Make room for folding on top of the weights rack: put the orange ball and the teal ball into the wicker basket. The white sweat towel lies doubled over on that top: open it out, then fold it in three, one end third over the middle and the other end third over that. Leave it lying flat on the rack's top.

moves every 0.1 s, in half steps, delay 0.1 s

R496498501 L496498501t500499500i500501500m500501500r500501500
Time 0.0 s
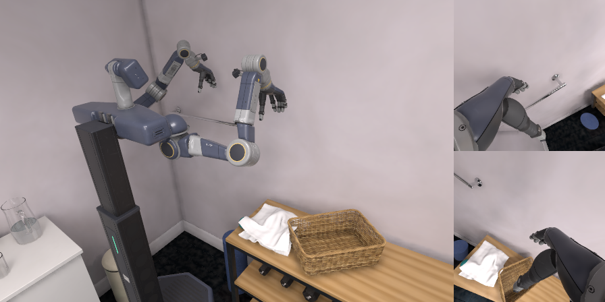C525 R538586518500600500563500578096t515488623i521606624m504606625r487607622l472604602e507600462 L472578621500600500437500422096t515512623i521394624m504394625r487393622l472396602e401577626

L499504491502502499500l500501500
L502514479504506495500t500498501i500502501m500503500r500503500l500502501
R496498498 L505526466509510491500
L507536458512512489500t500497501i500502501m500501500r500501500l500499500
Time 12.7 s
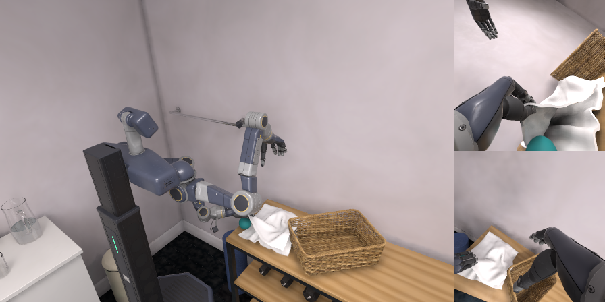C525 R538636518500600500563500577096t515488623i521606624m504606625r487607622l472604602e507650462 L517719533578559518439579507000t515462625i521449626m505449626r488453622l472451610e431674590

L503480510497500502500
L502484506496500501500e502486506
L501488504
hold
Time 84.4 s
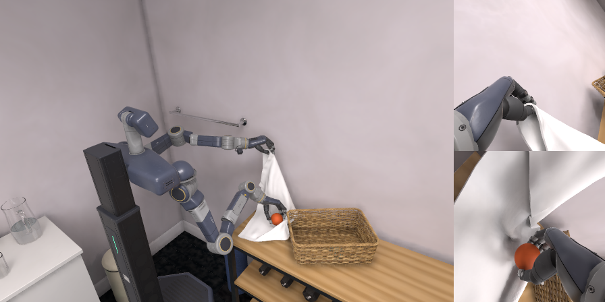C525 R547731540522588459588500547057t515512624i521583626m504583625r487575622l473577609e479718486 L550659578567574506426567493000t514462625i521450626m505449626r488453622l472451610e424636607

R492424499514504502500
R492422486521506505500t502532493
R494422477522508506500
R496426471524510505500e527478490
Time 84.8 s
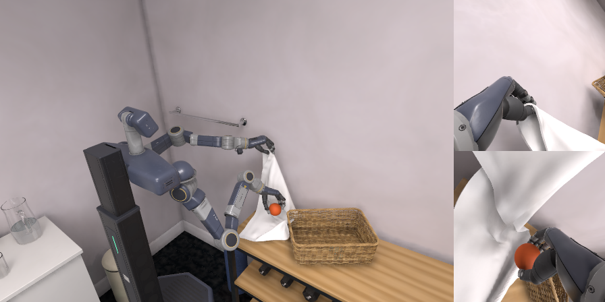C525 R545715538517594470590497543057t515512624i521583626m504583625r487575622l473577609e485715487 L550659578567574506426567493000t514462625i521450626m505449626r488453622l472451610e424636607

R501434467524510505500t502531494
R518446457521514505500
R534458448518516504500
R543468444514514505500t502530494i500480497m500490499
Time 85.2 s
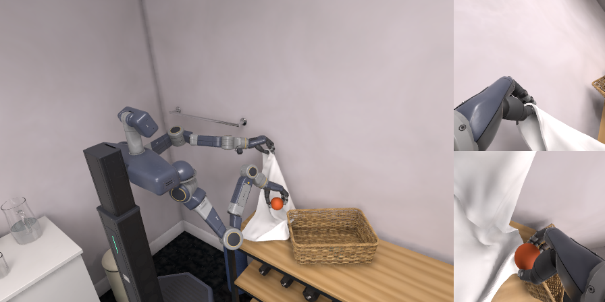C525 R549704530511598485594494533057t515511625i521583626m504583625r487575622l473577609e489711484 L550659578567574506426567493000t514462625i521450626m505449626r488453622l472451610e424636607

R548474443512514503500
R552480442512514503500t502529494
R555488443511514502500m500491498e510482480
R558498451508514501500t502528495i499481498
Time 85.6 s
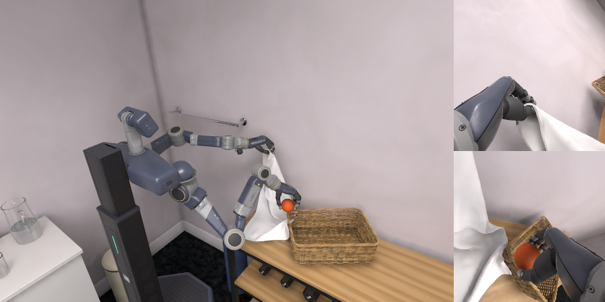C525 R561700518507600493597495522057t515511624i522583626m504583626r487575622l473577609e492707480 L550659578567574506426567493000t514462625i521450626m505449626r488453622l472451610e424636607

R560504457507516500500
R565510463504514499500
R568512468503514498500
R569518472503514498500
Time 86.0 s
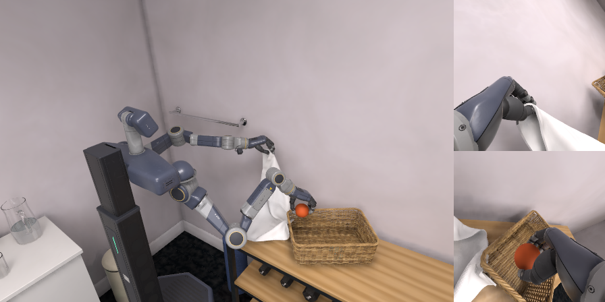C525 R576702509505600497599495511057t515511624i522583626m504583625r487575622l473577609e496703480 L550659578567574506426567493000t514462625i521450626m505449626r488453622l472451610e424636607

R566522475504514499500
R560532477504512499500t502529494e516486501
R555542477503510498500
R545552480500506497500t502530494i498480497
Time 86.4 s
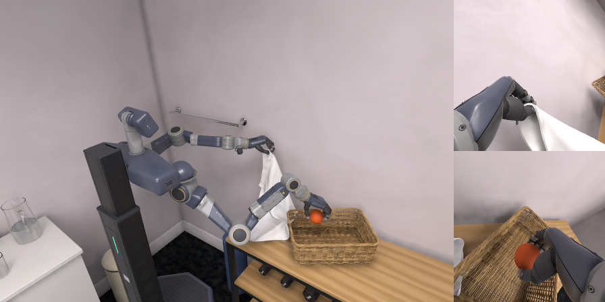C525 R590710504505600500600495502057t515511624i522583626m504583625r487575622l473577609e499700480 L550659578567574506426567493000t514462625i521450626m505449626r488453622l472451610e423636607

R535560487
R526566491t502531494i499479497m501490499r500496499
R521566495 L494498499498500501500
R512554499
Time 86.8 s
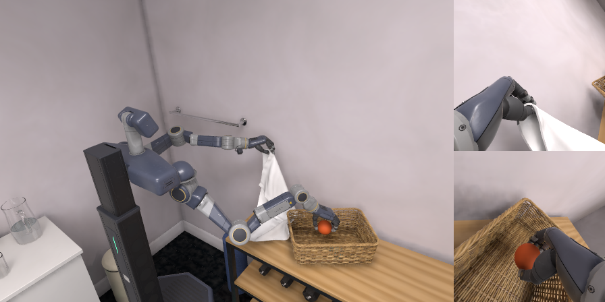C525 R598726501505600499600495501057t515511624i522583626m504583626r487574621l473577609e498702482 L550659578566574506426567492000t514462625i521450626m505449626r488453622l472451610e423636607

R503538500
R500528500
R497528500t501530494i498480497m501490498
R497524500
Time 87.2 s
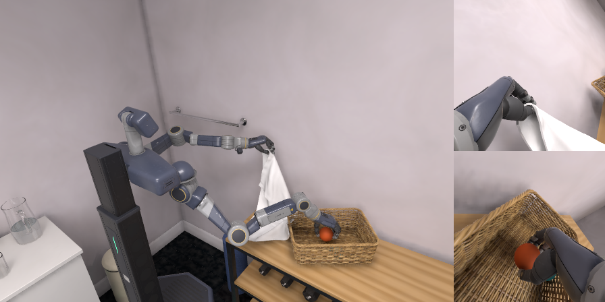C525 R598733501506600499600494501057t515511624i522583626m504583626r487574621l473577609e496704483 L550659578566575506426567492000t514462625i521450626m505449626r488453622l472451610e423636607

R499518498 L497498500
R500512500
R500508500
hold
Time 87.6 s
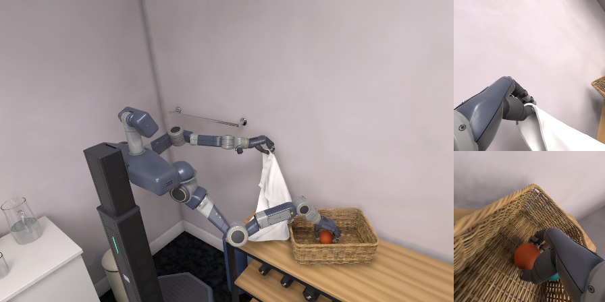C525 R599737501506600499600494501057t515511624i521583626m504583625r487574621l473577609e496705483 L550659578566575506426567492000t514462625i521450626m505449626r488453622l472451610e423636607

R497496500
hold
hold
R497500500e502494496
R496504501t501522497i499485499m501493499r500499500
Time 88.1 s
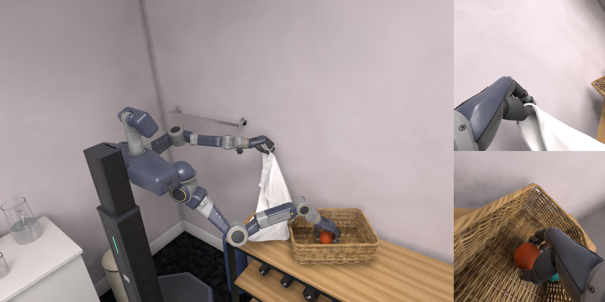C525 R599737501506600499600494501057t515511624i521583626m504583625r487574621l473577609e495705483 L550659578566575506426567492000t514462625i521450626m505449626r488453622l472451610e423636607

R497502500t500508500i500495500m500498500
R497500500t500499500i500501500m500501500r500501500l500501500
Rt500498500i500502500m500502500r500502500l500503500
R498496501
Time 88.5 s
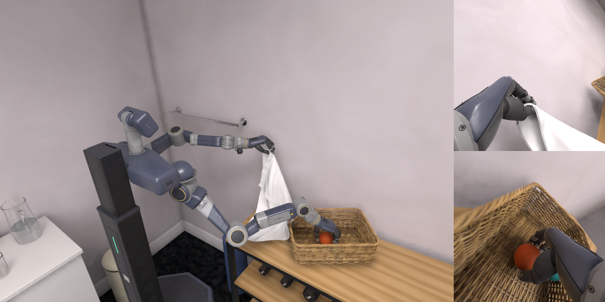C525 R599737501506600499600494501062t515508625i521585626m504585626r487575621l473579609e495705483 L550659578566575506426567492000t514462625i521450626m505449626r488453622l472451610e423636607

R497484502t500498500i500502500m500503500r500503500l500503500
R497468502t500493500i500506500m500506500r500509500l500508500
R494448502t500490500i500510500m500509500r500516500l500515498
R491438501t500493500i500506500m500506500r500515500l500512498
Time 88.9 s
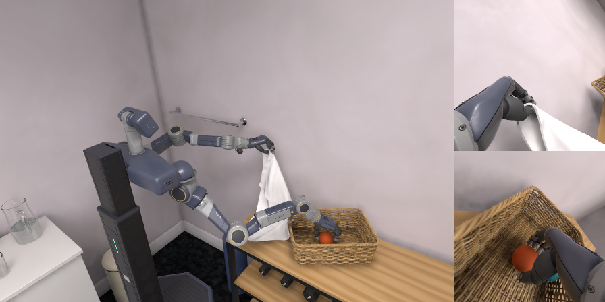C525 R598729502506600499600494501077t515500625i521593626m504592626r487588622l472592608e496703483 L550659578566575506426567492000t514462625i521450626m505449626r488453622l472451610e424636607

R493456500t500498500
hold
R499496498
hold
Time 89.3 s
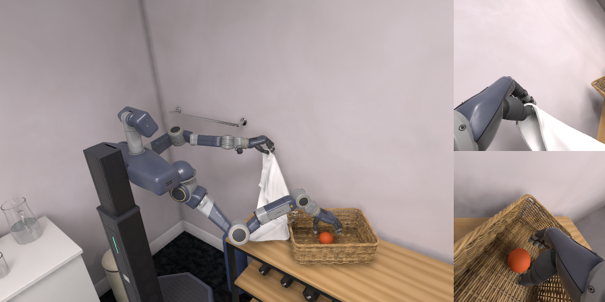C525 R598726502506600499600494501079t515500625i521594626m504593626r487594622l473595607e498702482 L550659578566575506426567492000t514462625i521450626m505449626r488453622l472451610e424636607

hold
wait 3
R496496501i500501500r501499500l500501500
R491486501t500502500l500499500
R487472502500502497500t500509501i500497501m500498500r500497500l500497501
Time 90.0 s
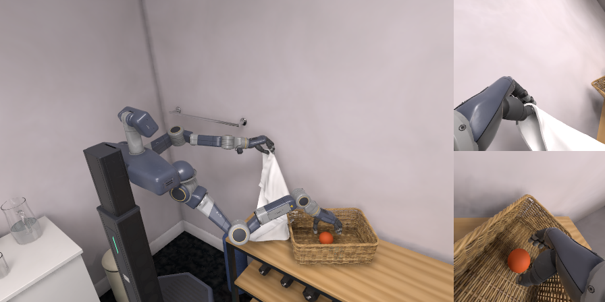C525 R598725502506600499600494501078t515500625i521594626m504593626r488593622l473594607e498702482 L550659578566575506426567492000t514462625i521450626m505449626r488453622l472451610e424636607

R481458504501502494500t500503500i500497500m500497500r500498500
R474450504500502493500t500502499m500495499r500496500l499499500
R465444506501502492500t500500499i500500499m500496500e492506489
R455442510501502492500t500503500i500498500m500495500r500495500l499499500
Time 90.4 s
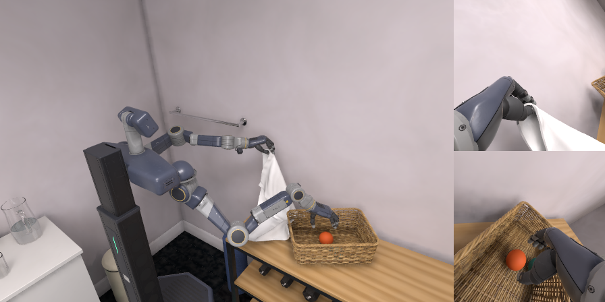C525 R593715503511599499599489500070t515505624i521591626m504589625r488589622l473587610e496704481 L550659578566575506426567492000t514462625i521450626m505449626r488453622l472451610e423636607

R446448514500504490500t500503500i500497499
R439462517499504488500t500504500i500496500m500497500r500497500l499500499
R432476519501502487500i500496500m500498500r500498500l499502499
R429486522499502486500t500504500m500498500r500498500l499502499
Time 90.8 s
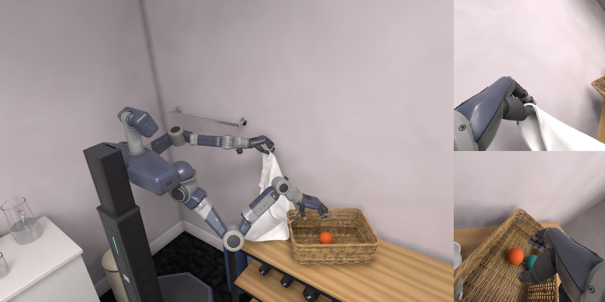C525 R578706507522598499598478497061t515509624i521586626m504585625r488585622l473583611e489710481 L550659578566575506426567492000t514462625i521450626m505449626r488453622l472451610e424636607

R426492521498504487500t501512499i500493500m500496499l499503498
R426494521499504488500t500501500i499500500m500499500r500498500l499502498
R426500521499502488500t500506500i500497500m500497500e442536512
R432510522499502488500t500496501m500499501r500498500l499501499
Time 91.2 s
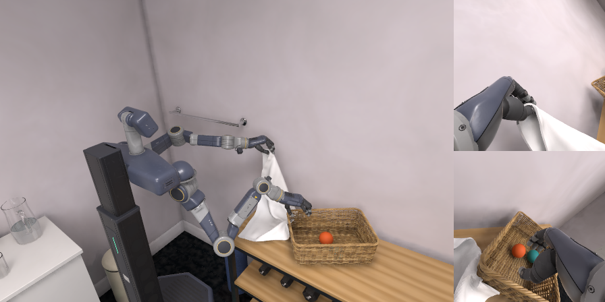C525 R563705511532595498595468495052t515516624i521583626m504582625r488583622l473584609e477719483 L550659578566575506426567492000t514462625i521450626m505449626r488453622l472451610e424636607

R452534515500502493500m500499500l500500499
R473556510500500497500l500499500
R488560504
R497552502
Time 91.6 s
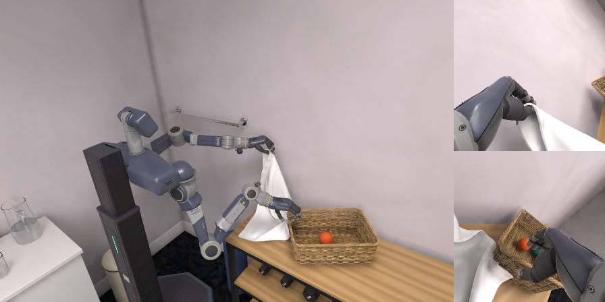C525 R558715513534594498594466494054t515512625i521581626m504581625r488582622l472584609e462725489 L550659578566575506426567492000t514462625i521450626m505449626r488453622l472451610e424636607

R501538502
R502526499t500500499
R499512498
hold
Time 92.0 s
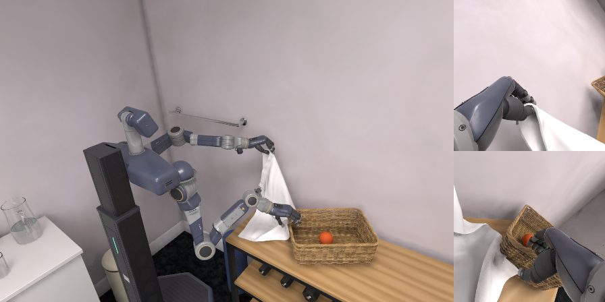C525 R559722513534594498594466494054t515513624i521581626m504581625r488582622l472584609e457727490 L550659578566575506426567492000t514462625i521450626m505449626r488453622l472451610e424636607

hold
Rt500504500i500496500m500496500r500496500l500496500
Rt500505500i500495500m500495500r500495500l500495500
Rt500505500i500495500m500495500r500495500l500495500
Rt500504500i500495500m500495500r500495500l500496500
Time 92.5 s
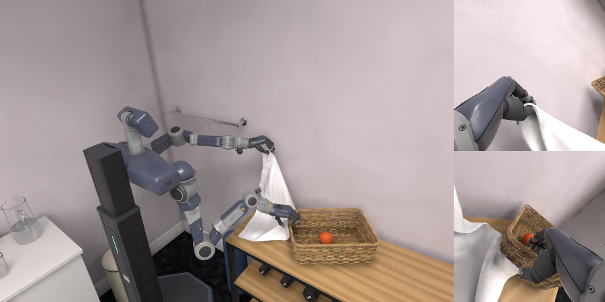C525 R559722513534594498594466494044t516517624i521576626m504576625r488577622l472578609e457727490 L550659578566575506426567492000t514462625i521450626m505449626r488453622l472451610e424636607

Rt499500500i500499500m500499500l500497500
Rt500507499i500495499m500498499
Rt500502500i500499500m500499500
Rt500505500i500496500m500498500
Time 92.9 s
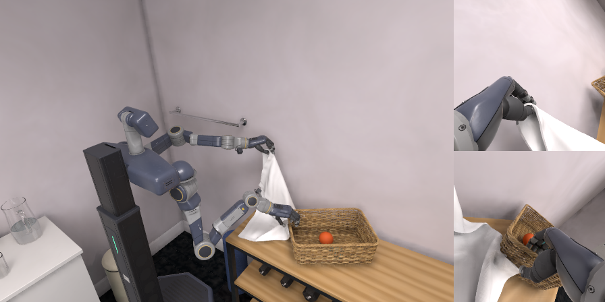C525 R559722513534594498594466494037t515521624i521572625m504574625r488574622l473576609e457727490 L550659578566575506426567492000t514462625i521450626m505449626r488453622l472451610e424636607

Rt501511498i500493499m500496500r500493500l500493500
Rt500503500i500495500m500496500r500495500l500495500
Rt499502501i500497500m500496500r500495500l500495500
Rt499497501i500501500m500499500r500498500l500498500
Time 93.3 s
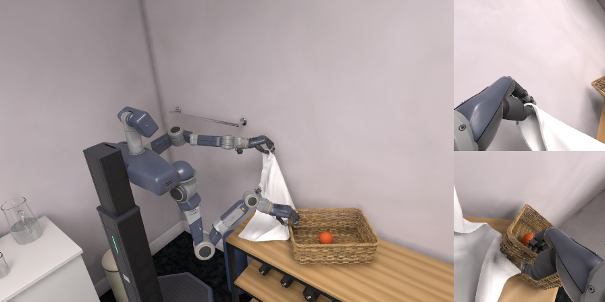C525 R559722513534594498594466494027t515526624i521567625m504569625r488568622l472570609e457727490 L550659578566575506426567492000t514462625i521450626m505449626r488453622l472451610e424636607

Rt500509498i500495499m500498499l500498500
Rt500501500i500499500m500498500
Rt501507499i500497500
Rt501514496i500493498m500496499
Rt502517495i499491498m500495499r500495500l500495500
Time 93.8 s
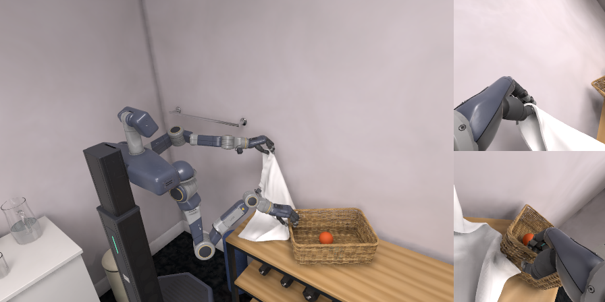C525 R559722513534594498594466494017t516533623i521563624m504566625r488567622l473569609e457727490 L550659578566575506426567492000t514462625i521450626m505449626r488453622l472451610e424636607

R500498500t502521492i499490497m500494498
Rt502518492i500492497
Rt502519492i500489496m500495499r500496500l500496500
Rt502517493
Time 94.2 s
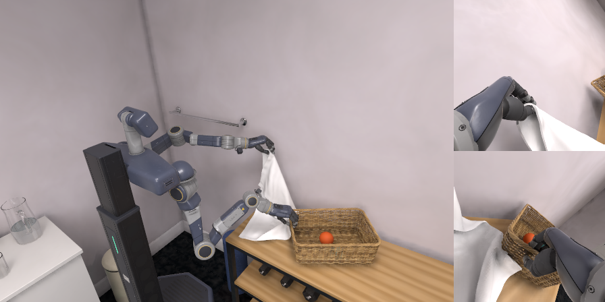C525 R559722514534594498594466494003t517541621i521559624m504560623r488562622l473563609e457727490 L550659578566575506426567492000t514462625i521450626m505449626r488453622l472451610e424636607

Rt501518492i499487495m500496499r500496500l500497500
R499498498t501519492i499486495m500495499r500497500l500497500
Rr500496498
R497500500t502520491i499486495m500495499r500495498
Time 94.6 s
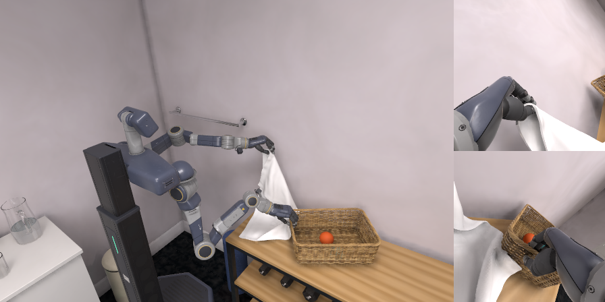C525 R559722514534594498594466494003t516541622i521558624m504559624r488559622l472561610e457727490 L550659578566575506426567492000t514462625i521450626m505449626r488453622l472451610e424636607

Rt502521490i499485494m501495498l501497499
Rr500497499
Rm501495498
hold
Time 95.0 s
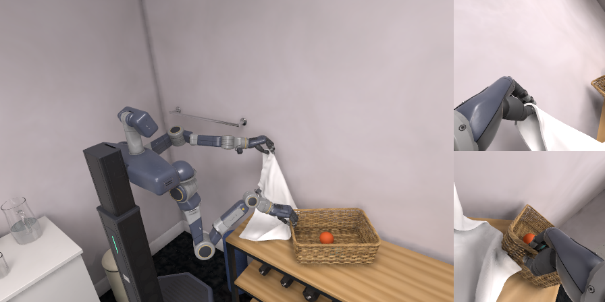C525 R559722514534594498594466495002t516541622i520558624m505559624r487559622l472560609e457727490 L550659578566575506426567492000t514462625i521450626m505449626r488453622l472451610e424636607

hold
hold
hold
hold
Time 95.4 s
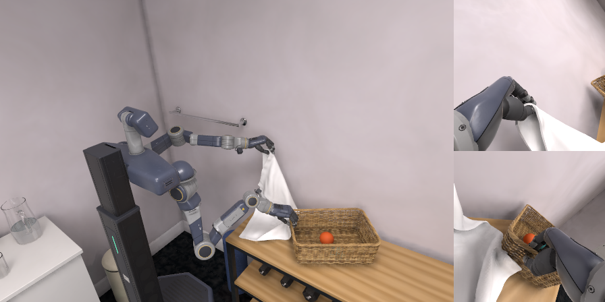C525 R559722514534594498594466495002t516541622i520558624m505559624r487559622l472560609e457727490 L550659578566575506426567492000t514462625i521450626m505449626r488453622l472451610e424636607

hold
hold
hold
hold
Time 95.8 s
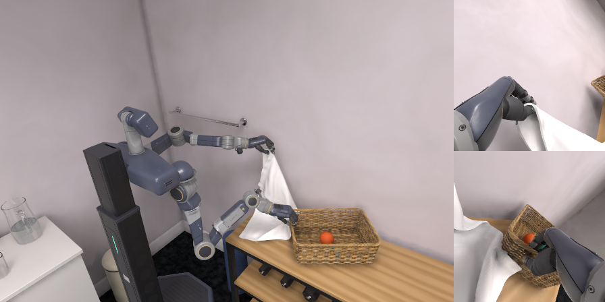C525 R559722514534594498594466495002t516541622i520558624m505559624r487559622l472560609e457727490 L550659578566575506426567492000t514462625i521450626m505449626r488453622l472451610e424636607

hold
Rm500494497r501497499l501498500
hold
hold
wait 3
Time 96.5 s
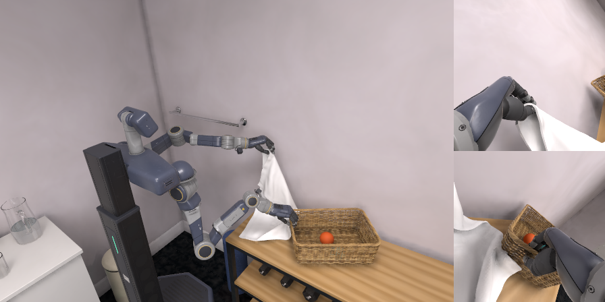C525 R559722514534594498594466495002t516541622i520558624m505558624r488559622l472560610e457727490 L550659578566575506426567492000t514462625i521450626m505449626r488453622l472451610e424636607

hold
hold
hold
hold
hold
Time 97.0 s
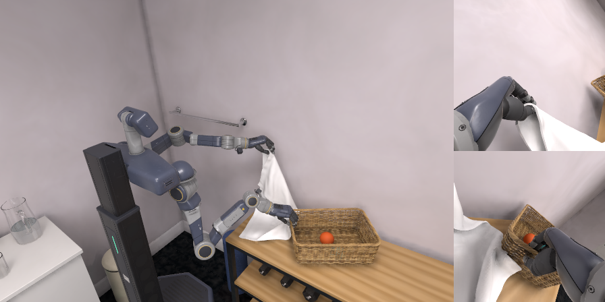C525 R559722514534594498594466495002t516541622i520558624m505558624r488559622l472560610e457727490 L550659578566575506426567492000t514462625i521450626m505449626r488453622l472451610e424636607

Rt501521491i500484494
hold
hold
hold
hold
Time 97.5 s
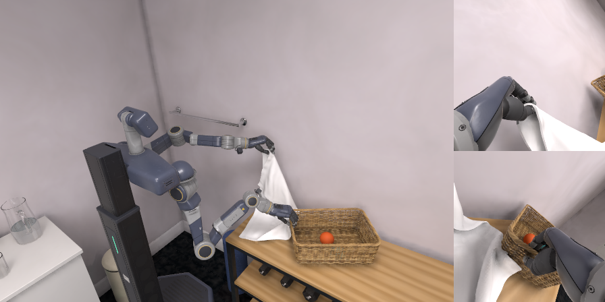C525 R559722514534594498594466495002t516541622i520558624m505558624r488559622l472561610e457727490 L550659578566575506426567492000t514462625i521450626m505449626r488453622l472451610e424636607

hold
hold
hold
hold
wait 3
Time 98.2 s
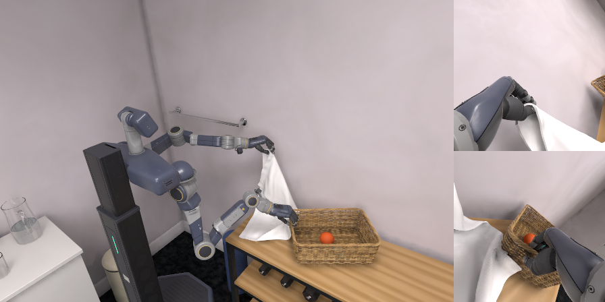C525 R559722514534594498594466495002t516541622i520558624m505558624r488559622l472561610e457727490 L550659578566575506426567492000t514462625i521450626m505449626r488453622l472451610e424636607

hold
Rm500493497r500498500
hold
hold
Rr500497499l500497499
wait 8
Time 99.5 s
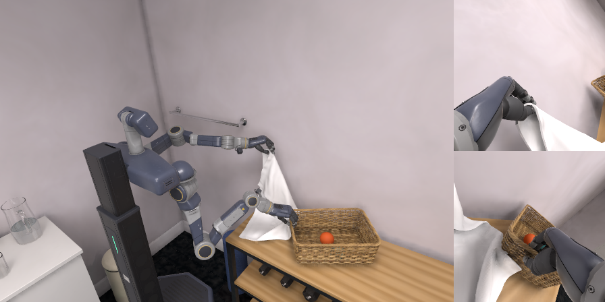C525 R559722514534594498594466495002t516541622i520558624m504558624r487559622l472560610e457727490 L550659578566575506426567492000t514462625i521450626m505449626r488453622l472451610e424636607

L497488492502500496500
L498476484503502493500
L498462474500504490500
L499452468499504486500
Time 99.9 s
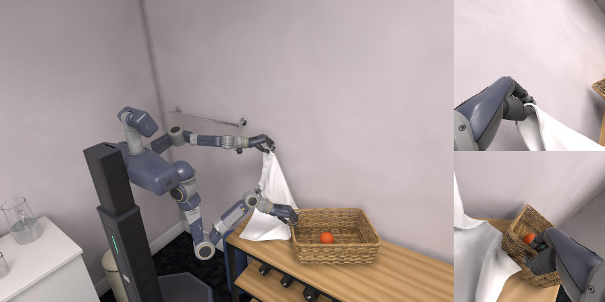C525 R559722514534594498594466495002t516541622i520558624m504558624r487559622l472560610e457727490 L550654575570571505429570494000t514462625i521450626m505449626r488453622l472451610e424636606

L499444461500504483500
Rt501521490i501483493l502498500 L499438458501506482500m500510494e507494485
L497434458501506482500
L493434460501506482500
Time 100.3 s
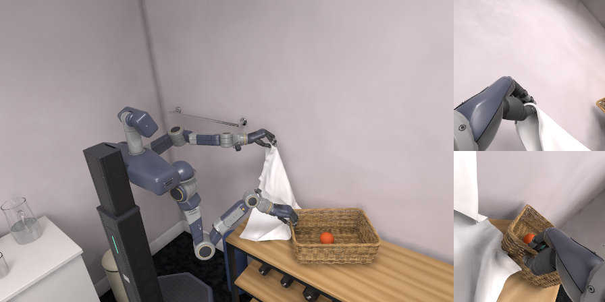C525 R559722513534594498594466495002t516541622i523558625m504558624r487559622l473560610e457727490 L551640566579562503438579497000t514462625i521450626m503449626r488453622l472451610e425635604

R497502500i497485493l500497499 L492434461500506480500t505465483
L491434464501506477500e507506490
L491434464500506476500
L489434464500508476500
